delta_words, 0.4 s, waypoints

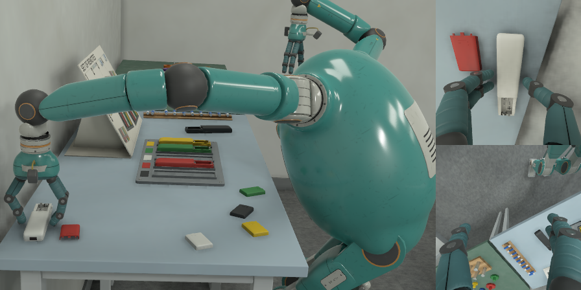R 284 307 1999, 0 100 0, -42 0 -91, 126, tips 0 -75 146, 12 74 147, -12 74 147. L -346 516 1113, 0 100 0, -99 0 -14, 48, tips 0 33 146, 12 -32 147, -12 -33 147. Base. Camera 537, 2 29 96, 100 -6 0

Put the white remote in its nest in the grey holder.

L right 0 close 15t500492500i500508500m500509500 B500500500
